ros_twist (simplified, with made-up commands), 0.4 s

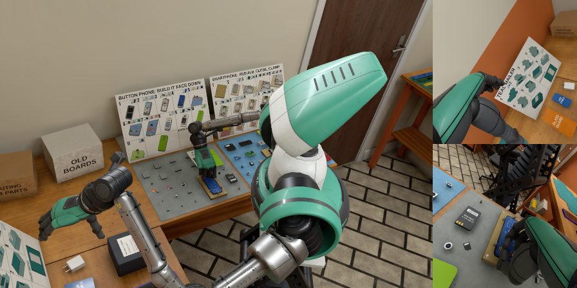R 244 -414 846, -8 -2 -100, -50 86 2, 0, tips 18 36 107, 19 54 108, 7 45 63, -10 43 57, -22 42 52. L 530 276 1293, 0 0 -100, -100 0 0, 96, tips 15 12 123, 21 -106 124, 4 -106 125, -13 -107 122, -28 -104 102. Base. Camera 237 854 2098, 0 -76 -64, -99 -8 11

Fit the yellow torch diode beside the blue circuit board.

right_twist: {linear: {x: 0.000, y: 0.002, z: -0.008}, angular: {x: 0.00, y: 0.00, z: 0.00}}
right_gripper: {position: 0.000}
right_thumb: {thumb_x: 0.000, thumb_y: 0.000, thumb_z: 0.000}
right_index: {index_x: 0.000, index_y: 0.000, index_z: 0.000}
right_middle: {middle_x: 0.000, middle_y: 0.000, middle_z: 0.000}
right_ring: {ring_x: 0.000, ring_y: 0.000, ring_z: 0.000}
right_little: {little_x: 0.000, little_y: 0.000, little_z: 0.000}
left_twist: {linear: {x: 0.000, y: 0.000, z: 0.000}, angular: {x: 0.00, y: 0.00, z: 0.00}}
left_gripper: {position: 0.096}
left_thumb: {thumb_x: 0.000, thumb_y: 0.000, thumb_z: 0.000}
left_index: {index_x: 0.000, index_y: 0.000, index_z: 0.000}
left_middle: {middle_x: 0.000, middle_y: 0.000, middle_z: 0.000}
left_ring: {ring_x: 0.000, ring_y: 0.000, ring_z: 0.000}
left_little: {little_x: 0.000, little_y: 0.000, little_z: 0.000}
cmd_vel: {linear: {x: 0.000, y: 0.000}, angular: {z: 0.000}}
